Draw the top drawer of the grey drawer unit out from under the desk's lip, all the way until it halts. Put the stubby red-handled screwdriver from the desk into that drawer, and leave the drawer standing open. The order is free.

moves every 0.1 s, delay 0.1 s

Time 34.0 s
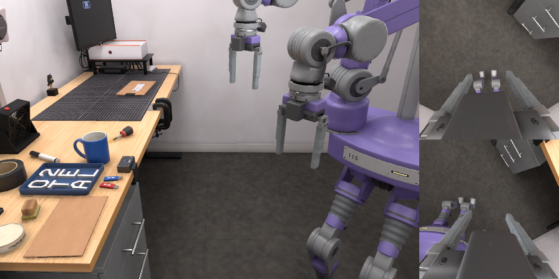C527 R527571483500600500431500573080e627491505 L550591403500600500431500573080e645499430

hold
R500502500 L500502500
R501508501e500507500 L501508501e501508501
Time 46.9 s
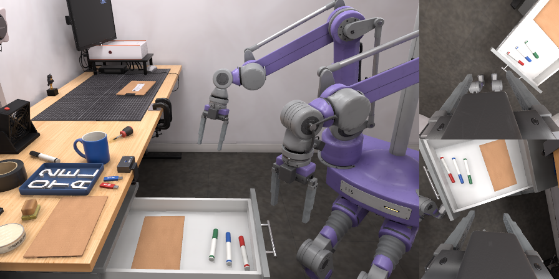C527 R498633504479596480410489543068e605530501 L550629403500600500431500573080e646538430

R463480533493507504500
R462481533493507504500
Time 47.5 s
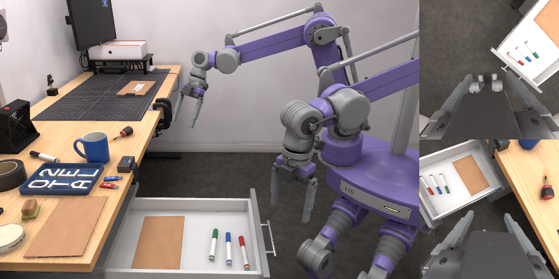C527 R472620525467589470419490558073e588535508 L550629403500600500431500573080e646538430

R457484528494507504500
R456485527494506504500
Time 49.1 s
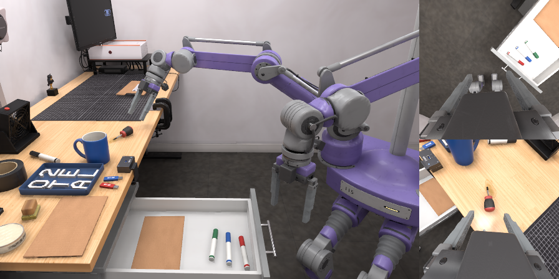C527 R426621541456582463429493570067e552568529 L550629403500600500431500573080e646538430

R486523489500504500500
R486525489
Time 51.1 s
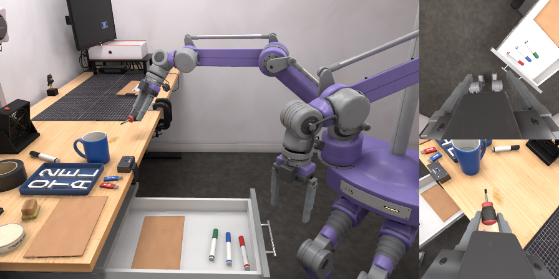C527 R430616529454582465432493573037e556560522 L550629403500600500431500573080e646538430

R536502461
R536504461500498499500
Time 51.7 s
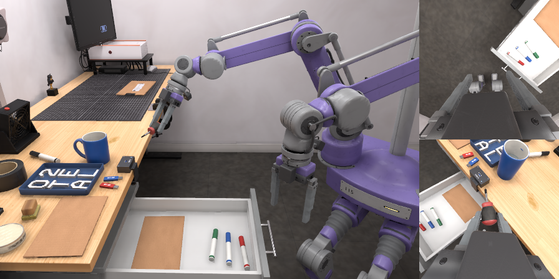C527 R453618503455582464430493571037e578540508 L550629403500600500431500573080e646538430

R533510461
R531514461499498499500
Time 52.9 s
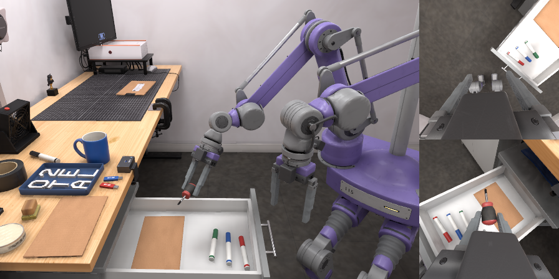C527 R484655457459582459422493563037e585538496 L550629403500600500431500573080e646538430

R508542476500498499500
R507538479500498499500
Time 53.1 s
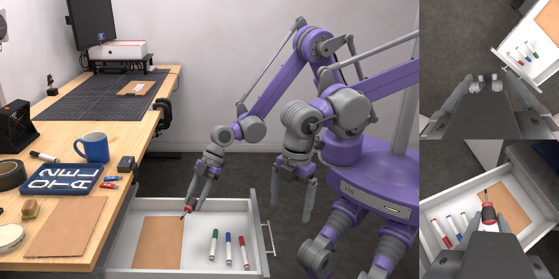C527 R486665451460582458422493562037e579542493 L550629403500600500431500573080e646538430

R506528484
R504518490500499500500
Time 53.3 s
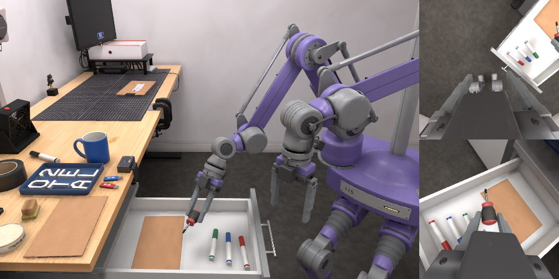C527 R487673447461582458421493561037e574547490 L550629403500600500431500573080e646538430

R502509495
hold
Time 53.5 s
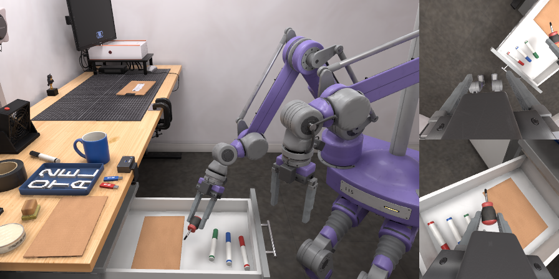C527 R488676445461582458420493560037e571549488 L550629403500600500431500573080e646538430

hold
R500499500
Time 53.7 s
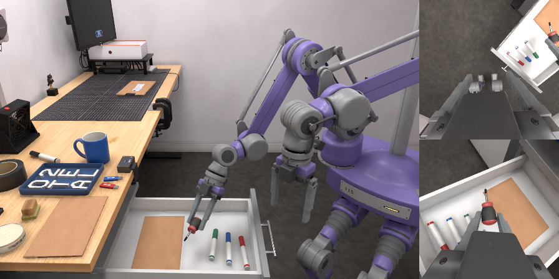C527 R488676445461582458420493560037e571550488 L550629403500600500431500573080e646538430

R500501500
R500507500
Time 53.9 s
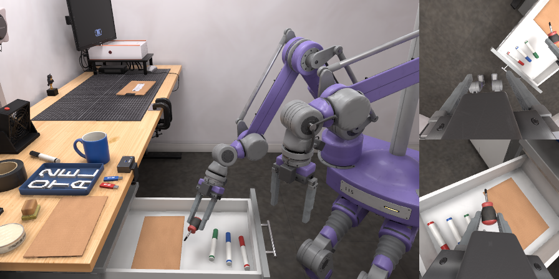C527 R488676445461582458420493560037e571550488 L550629403500600500431500573080e646538430

R500515500
R500528500
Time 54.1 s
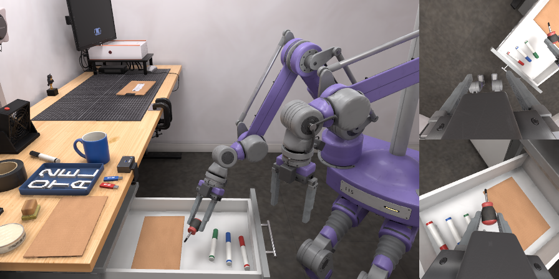C527 R488679445461582458420493560037e570551487 L550629403500600500431500573080e646538430

R499539500
R499538500
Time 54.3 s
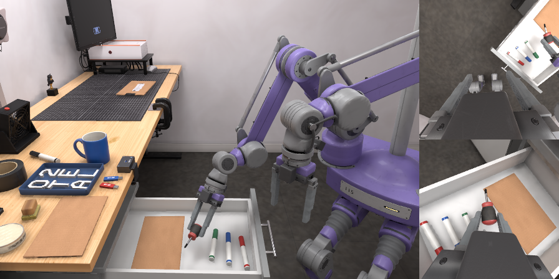C527 R488686445461582457420493560037e566555486 L550629403500600500431500573080e646538430

R500531500
R501521500
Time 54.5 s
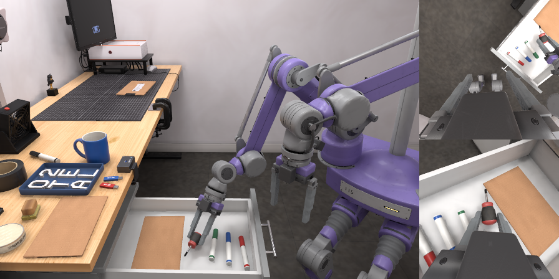C527 R487694445461582457420493560037e561562484 L550629403500600500431500573080e646538430

R501514500500500500514
R501508500500500500511
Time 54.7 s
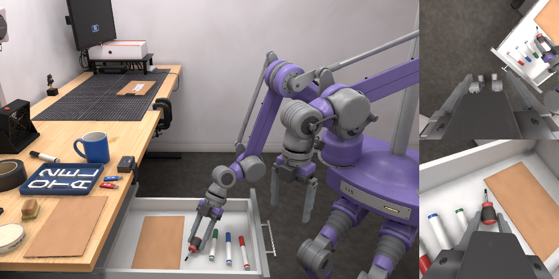C527 R488698445461582458420493560037e558566483 L550629403500600500431500573080e646538430

R500503500
hold
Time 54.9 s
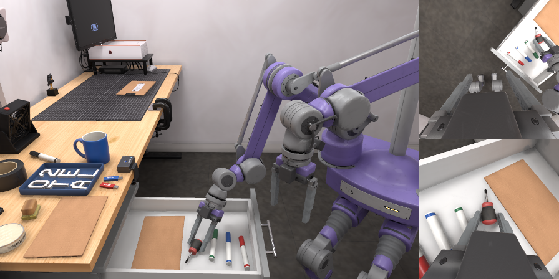C527 R488699445461582457420493560047e557567483 L550629403500600500431500573080e646538430

hold
hold
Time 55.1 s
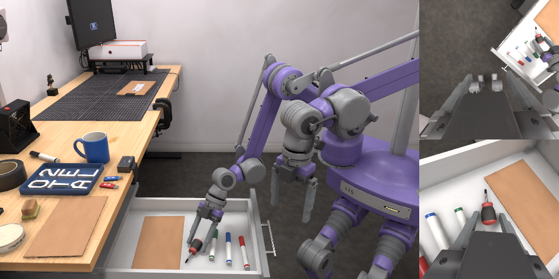C527 R488699445461582457420493560048e557568483 L550629403500600500431500573080e646538430

hold
R502494502
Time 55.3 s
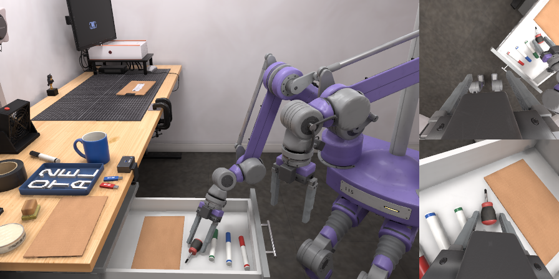C527 R488699445461582457420493560048e557567483 L550629403500600500431500573080e646538430

R503485504
R504472505
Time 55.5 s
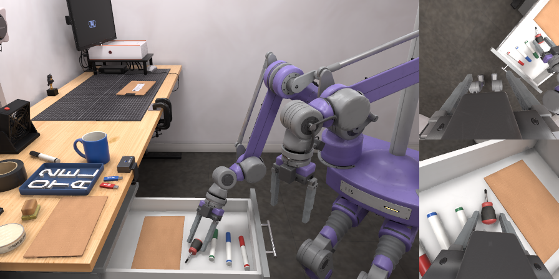C527 R488697445461582458420493560048e557566483 L550629403500600500431500573080e646538430

R505460505
R504452504
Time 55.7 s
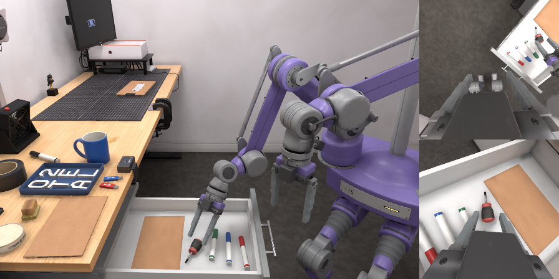C527 R489690447461582458420493560048e561561485 L550629403500600500431500573080e646538430

R502449502
R501450501
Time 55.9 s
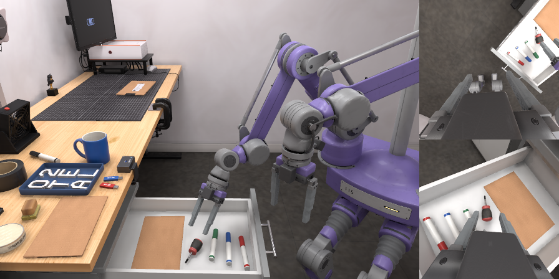C527 R490679447461582458420493560048e567553487 L550629403500600500431500573080e646538430

R500455500
R500467500
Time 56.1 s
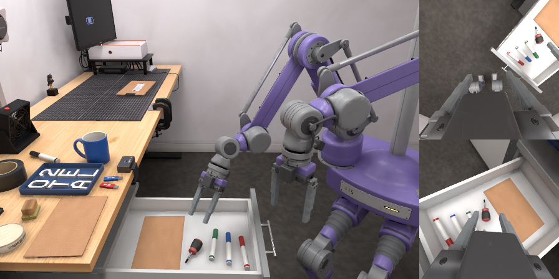C527 R490669448461582458420493560048e575546490 L550629403500600500431500573080e646538430

R500479500
R499490500
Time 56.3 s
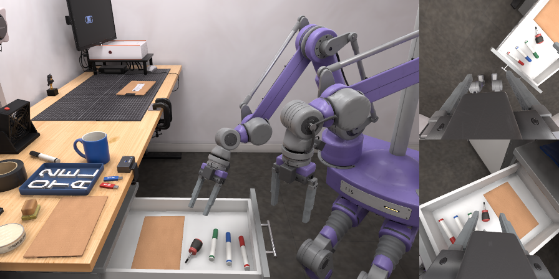C527 R490662448461582458420493560048e581542492 L550629403500600500431500573080e646538430

hold
hold
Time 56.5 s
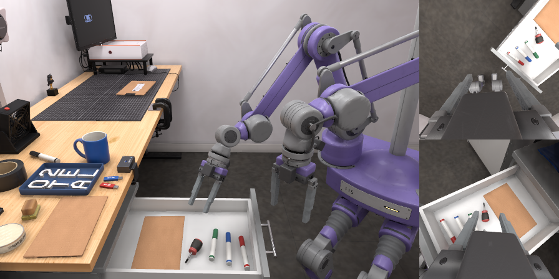C527 R490661448461582458420493560048e583540492 L550629403500600500431500573080e646538430

hold
hold
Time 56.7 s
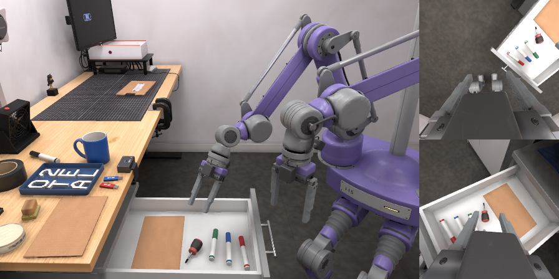C527 R490661448461582458420493560048e583540492 L550629403500600500431500573080e646538430

hold
hold
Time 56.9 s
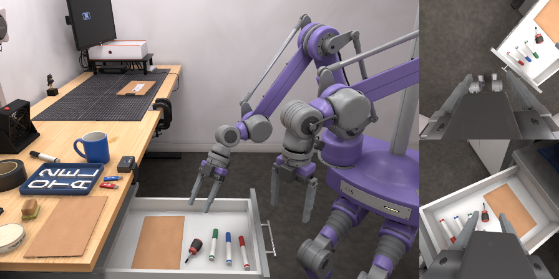C527 R490661448461582458420493560048e583540492 L550629403500600500431500573080e646538430

hold
hold
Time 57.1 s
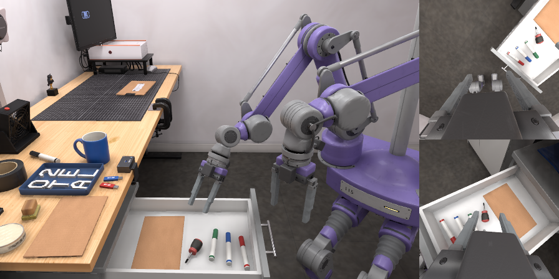C527 R490661448461582457420493560048e583540492 L550629403500600500431500573080e646538430

hold
hold
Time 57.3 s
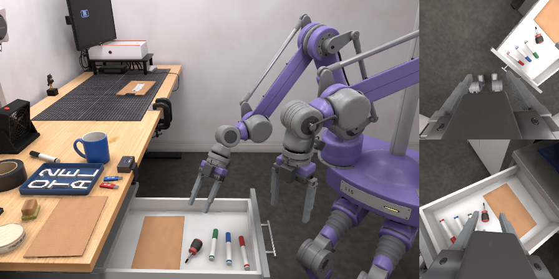C527 R490661448461582457420493560048e583540492 L550629403500600500431500573080e646538430

hold
hold
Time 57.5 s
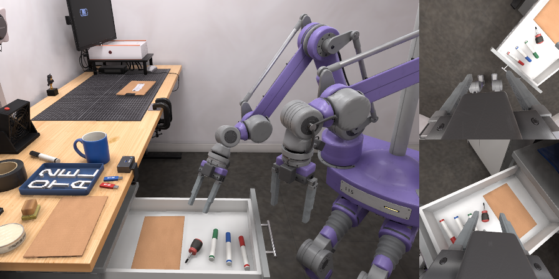C527 R490661448461582457420493560048e583540492 L550629403500600500431500573080e646538430

hold
hold
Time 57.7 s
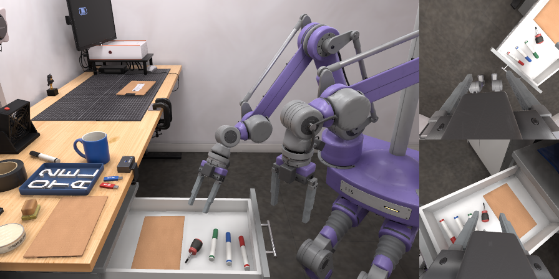C527 R490661448461582457420493560048e583540492 L550629403500600500431500573080e646538430

hold
hold
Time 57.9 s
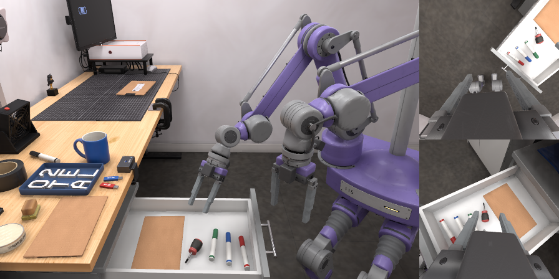C527 R490661448461582457420493560048e583540492 L550629403500600500431500573080e646538430

done
